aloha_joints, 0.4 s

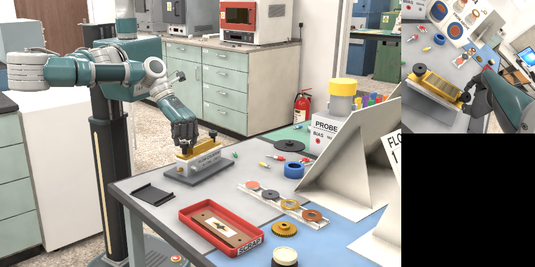R joints 117 70 -116 138 -122 73 -100, 439 -198 114, 0 0 -100, 99 -11 0, 17, tips 10 23 124, 21 66 126, 7 44 69, -10 41 62, -22 41 56. Torso joints 658. Base. Camera 1084 -1032 524, -54 77 -34, 82 57 -2
[2.033, 1.226, -2.032, 2.409, -2.126, 1.278, -1.754, 0.18, 0.010, 0.023, 0.124, 0.021, 0.066, 0.126, 0.007, 0.044, 0.069, -0.010, 0.041, 0.062, -0.022, 0.041, 0.056, 0.658, 0.000, 0.000, 0.000]

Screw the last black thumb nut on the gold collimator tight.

[2.032, 1.226, -2.032, 2.409, -2.128, 1.278, -1.753, 0.00, 0.003, 0.037, 0.123, 0.027, 0.052, 0.124, 0.007, 0.044, 0.068, -0.010, 0.041, 0.062, -0.021, 0.041, 0.055, 0.658, 0.000, 0.000, 0.000]
